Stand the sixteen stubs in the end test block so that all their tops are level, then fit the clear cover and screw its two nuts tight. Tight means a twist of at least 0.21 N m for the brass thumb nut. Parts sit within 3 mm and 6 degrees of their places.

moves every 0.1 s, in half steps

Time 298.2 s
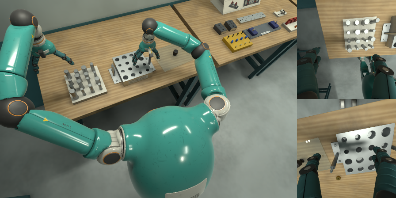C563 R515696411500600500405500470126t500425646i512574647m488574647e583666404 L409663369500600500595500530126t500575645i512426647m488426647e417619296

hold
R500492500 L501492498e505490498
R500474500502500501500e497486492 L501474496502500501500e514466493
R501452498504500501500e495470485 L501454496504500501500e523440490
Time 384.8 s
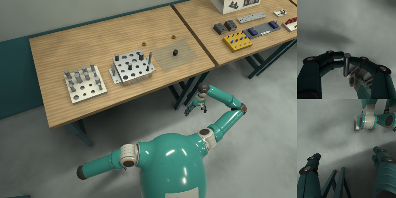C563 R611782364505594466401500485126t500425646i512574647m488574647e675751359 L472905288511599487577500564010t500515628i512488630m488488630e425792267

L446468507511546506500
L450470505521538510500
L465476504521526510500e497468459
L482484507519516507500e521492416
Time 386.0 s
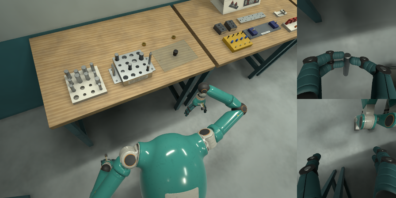C563 R611782364505594466401500485126t500425646i512574647m488574647e675750359 L448888293495593536599499516010t500515628i512488630m488488630e450777220

L460456509550514507500e518470477
L461458511552508505500e508480489
L457456513554500507500e494486499
L468458511548500502500e484496509
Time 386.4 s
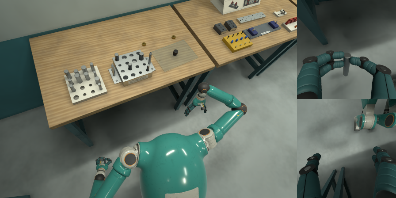C563 R611782364505594466401500485126t500425646i512574647m488574647e675751359 L439877296495570572600500507010t500515628i512488630m488488630e451772217

L464462510544500504500e479502515
L472468509538500503500e476510520
L480476509530500503500t500493498i500508496e481508517
L485482505522500504500e485512516
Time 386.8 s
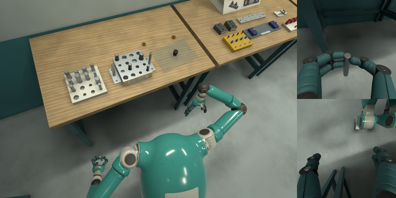C563 R611782364505594466401500485126t500425646i512574647m488574647e675751359 L433870298494549587600500507010t500515628i512488630m488488630e446773221

L489490504514500500500e492508509
Le495504505
L500498500502500500500
hold
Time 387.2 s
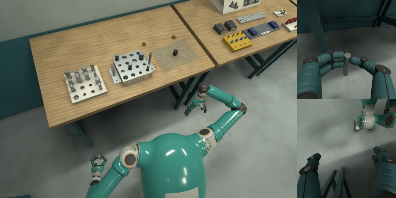C563 R611782364505594466401500485126t500425646i512574647m488574647e675751359 L431868299494541591600500507010t500515629i512488630m488488630e445774222

hold
hold
R500496498 L500496502
R500490498502500500500e500492498 L500490502e496490501
R500482500e498486498 L498484502e494482501
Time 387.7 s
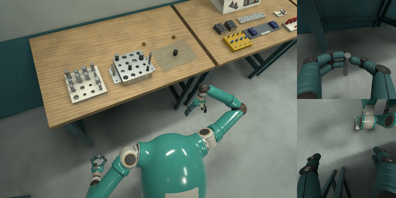C563 R611781364505594466401500485126t500425646i512574647m488574647e675750359 L431867299493541591600500507010t500515629i512488630m488488630e444773222

R500476500e496480497 L500478500e494478499
R500472500e497472495 L500472500e496472497
R500466498e497464493 L500464500e497466495
R500458498e497458493 L500458500e497462493
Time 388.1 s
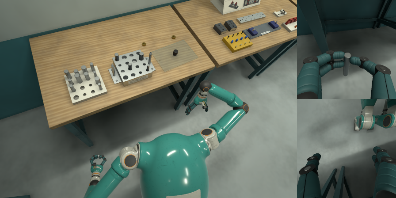C563 R611775364505594466401500485126t500425646i512574647m488574647e674744358 L431861299494541591600500507010t500515629i512488630m488488630e444766221

R500454500e497456495 L500454500e497456491
R500452500e497456495 L500452500e497456491
R500456500e497458493 L500456500e497460493
R500458500e497456491 L500458502502500500500e497462495
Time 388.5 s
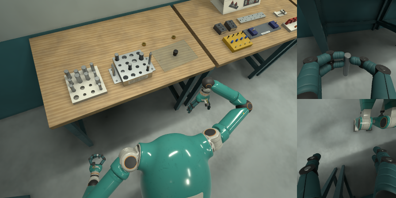C563 R611764364505594466401500485126t500425646i512574647m488574647e674734357 L431850299493541591600500507010t500515629i512488630m488488630e443757219

R500458500e497452491 L500458502t500492496e497462495
R500458500e499454492 L500458500e499460494
R500458500502500500500e499454492 L500456498e499458492
R500460500e499456492 L500458500e499460494
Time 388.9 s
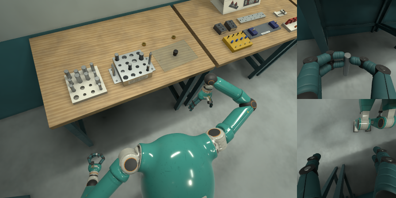C563 R611754364505594467401500485126t500425646i512574647m488574647e673724355 L431841300493540591600500507010t500515629i512488630m488488630e443748218

R500460500e497456493 L500460500e499462494
R500458502e497456493 L500458500e499460494
R500458502e497454495 L500458500e499458494
R500460500e499454494 L500460502e499460496
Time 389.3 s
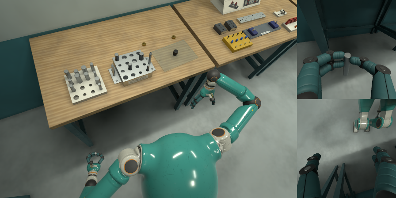C563 R611746364505594467401500485126t500425646i512574647m488574647e673714354 L431833300493540591600500507010t500515629i512488630m488488630e442740217

R500458500e499454494 L500458500e499460496
R500456500e499454496 L500454500e499456494
R502458500e499456496 L500456500e499458494
R500462500e499458496 L500460500e499462496
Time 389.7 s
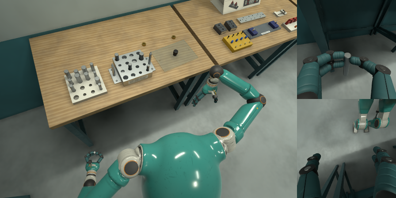C563 R611736364505594467401500485126t500425646i512574647m488574647e672704352 L431822300493540591600500507010t500515629i512488630m488488630e442731216

R500458500e498456498 L500458500e499460496
R500456500e498456498 L500458500e499460496
R500460500e498458498 L500460500e499462496
R500466500e498462498 L500464500e498466498
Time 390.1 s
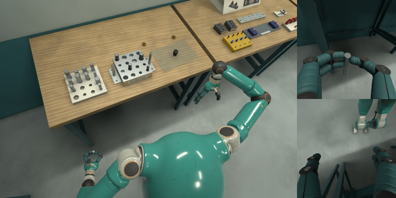C563 R611727364505594467401500485126t500425646i512574647m488574647e672695352 L431813300493540591600500507010t500515629i512488630m488488630e442722215

R500464500e498462498 L500464500e498466498
R500462500e498460498 L500462500e499464496
R500464500e498464498 L500464500e499466496
R500468500e498466498 L500466502e500470498
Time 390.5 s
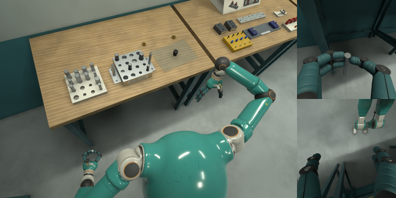C563 R611719364505594467401500485126t500425646i512574647m488574647e672687351 L431805300493540591600500507010t500515629i512488630m488488630e441715214

R500462500e499460496 L500462502e500464498
R502452502e499452496 L500454502e499456496
R502452500e497452495 L500452500e499456494
R500456500e497454495 L500454500e499458494
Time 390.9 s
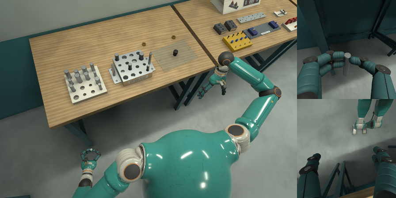C563 R611709364505594467401500485126t500425646i512574647m488574647e671677350 L431796300493540591600500507010t500515629i512488630m488488630e441706213

R500458500e497454495 L500458500e499462496
R500456500e497454493 L500458502502500500500e499462496
R500454498502500500500e497452491 L500456502e499462494
R500462498e497456491 L500460500e501464494
